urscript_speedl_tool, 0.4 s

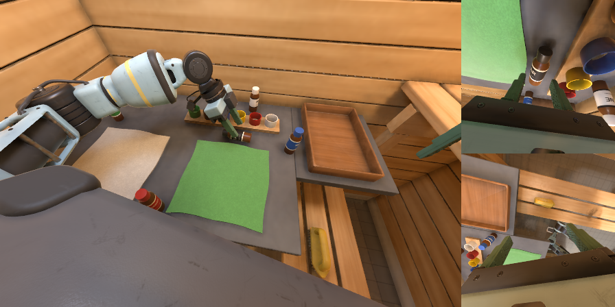R 329 195 85, 0 100 0, 26 0 -97, 110. L 19 364 366, 49 86 -14, 28 0 96, 49. Base. Head 20 54. Camera 1217, 0 81 58, 100 0 0

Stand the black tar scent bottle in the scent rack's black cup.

speedl(in_tool([0.000, 0.000, 0.000, 0.00, 0.00, 0.00]), a=5) # right
rq_move(0) # right
speedl(in_tool([0.005, 0.000, 0.008, 0.00, 0.00, 0.00]), a=5) # left
rq_move(140) # left
set_base([0.000, 0.000, 0.000])
set_head([0.00, 0.00])
